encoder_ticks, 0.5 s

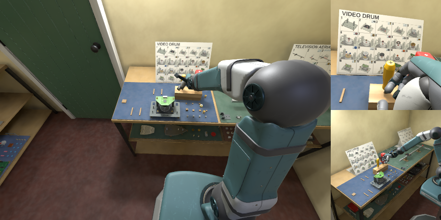R joints -17 15 118 -1 46, 595 205 199, 16 50 -85, 95 -30 0, 6, tips 17 32 107, 18 63 108, 7 43 74. Torso joints 571. Base. Head 10 53. Camera 13 186 729, 59 11 -80, 18 -98 0
1849,2224,3394,2035,2571,6,17,32,107,18,63,108,7,43,74,571,0,0,2048,2163,2650

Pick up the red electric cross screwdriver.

1870,2228,3284,2226,2337,7,17,32,107,18,62,107,7,43,74,571,0,0,2048,2161,2649
